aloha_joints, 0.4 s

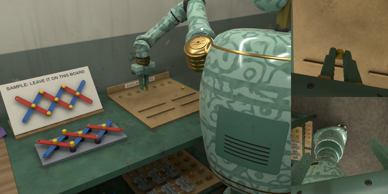R joints 137 51 -96 123 -96 120 -148, 344 -201 332, 0 0 -100, 0 -100 0, 110. L joints 128 23 113 110 -94 -58 -37, 224 600 92, 0 0 -100, 93 -37 0, 15. Torso joints 321. Base. Camera -804 -140 628, 74 53 -42, 57 -82 -3
[2.231, 0.409, 1.972, 1.915, -1.640, -1.018, -0.637, 0.14, 2.396, 0.889, -1.673, 2.150, -1.683, 2.097, -2.580, 1.00, 0.321, 0.000, 0.000, 0.000]

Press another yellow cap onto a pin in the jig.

[2.301, 0.584, 1.820, 1.990, -1.602, -1.007, -0.940, 0.00, 2.397, 0.889, -1.673, 2.149, -1.683, 2.098, -2.582, 1.00, 0.320, 0.000, 0.000, 0.000]
